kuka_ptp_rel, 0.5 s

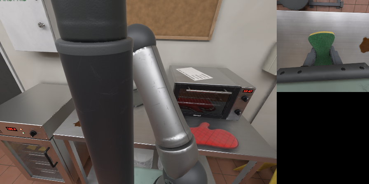R joints -46 28 2 107 -1 45 41, 375 362 68, 0 0 -100, -12 99 0, 36. Torso joints 552. Base. Camera -160 108 579, 86 10 -51, 12 -99 1

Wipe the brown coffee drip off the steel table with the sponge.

PTP_REL {A1 -6.80, A2 9.92, A3 -0.88, A4 -14.09, A5 0.51, A6 4.43, A7 11.74}
GRIP(33.8)
